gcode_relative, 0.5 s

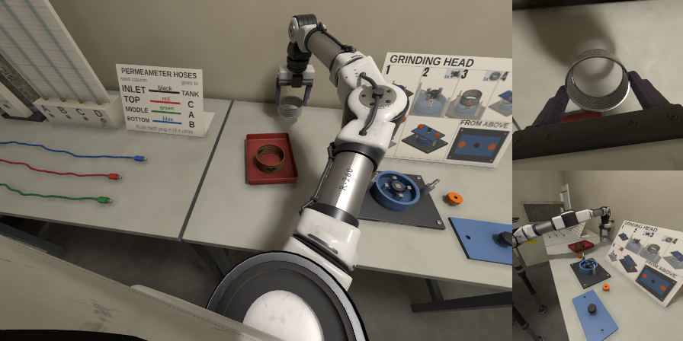R 895 88 82, 0 0 -100, 32 -95 0, 89. Base. Camera 242 22 490, 59 18 -78, 29 -96 0

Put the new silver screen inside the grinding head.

G91 G1 X0.6 Y0.1 Z14.4 A0.0 B0.0 C2.0 S79.4
